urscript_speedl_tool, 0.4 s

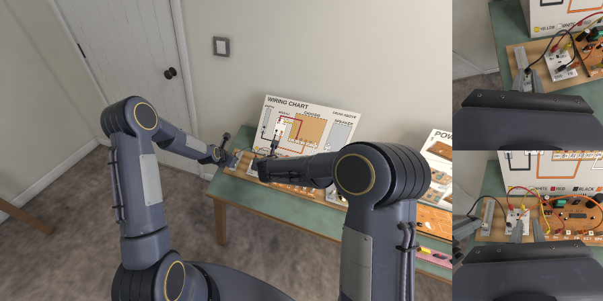R 173 615 510, 19 71 68, 96 0 -27, 20. L 35 656 582, 45 71 55, 77 0 -64, 16. Base. Camera 735, 0 72 69, 100 0 0

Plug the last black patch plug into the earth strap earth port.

speedl(in_tool([0.000, 0.000, 0.000, 0.00, 0.00, 0.00]), a=5) # right
rq_move(209) # right
speedl(in_tool([-0.005, -0.001, 0.001, 0.00, 0.00, 0.00]), a=5) # left
rq_move(255) # left
set_base([0.000, 0.000, 0.000])
